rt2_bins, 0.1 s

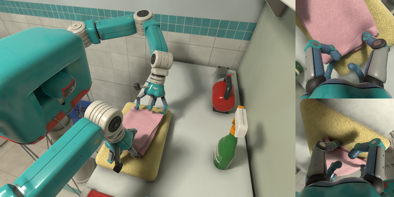R 443 -114 67, 7 24 -97, -94 33 1, 93, tips 0 -27 123, 19 0 91, 0 80 120, -19 0 91. L 469 82 70, -6 -42 -90, -100 -2 8, 90, tips 0 59 123, 19 0 91, 0 -45 123, -20 0 90. Camera 609 -388 568, -23 72 -66, 95 31 0

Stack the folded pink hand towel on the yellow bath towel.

0 128 128 127 129 130 128 70 128 128 128 128 128 128 128 128 128 128 128 128 128 128 128 128 128 128 74 128 128 128 128 128 128 128 128 128 128 128 128
